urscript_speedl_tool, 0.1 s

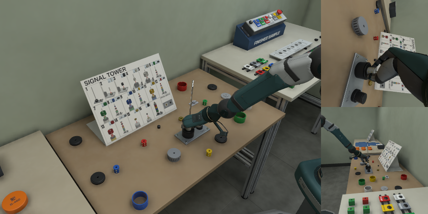R 131 767 861, -6 82 57, -100 0 -10, 10, tips 14 29 124, 15 64 126, 7 45 63. Base. Camera 827, 0 61 80, 100 -1 0

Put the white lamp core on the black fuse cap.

speedl(in_tool([0.017, -0.005, -0.041, -0.04, 0.00, -0.03]), a=5)
rq_move(218)
set_thumb([0.002, -0.025, 0.000])
set_index([-0.001, 0.025, 0.001])
set_middle([0.000, 0.000, 0.000])
set_base([0.000, 0.000, 0.00])
